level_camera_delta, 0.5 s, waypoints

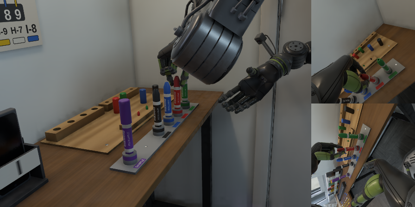R 199 205 743, -67 -8 -74, -49 79 37, 96, tips 15 -12 123, 21 106 124, 4 106 125, -13 107 122, -28 104 102. L 46 197 807, 0 100 -1, 85 0 -53, 7, tips 16 -30 124, 16 -60 125, 7 -44 71, -9 -41 62, -21 -40 56. Camera 1045, -2 30 95, 100 6 0

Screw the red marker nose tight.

R500500500t500500500 L500500500500500500493t495488498i503512496m500500500r500500500l500500499
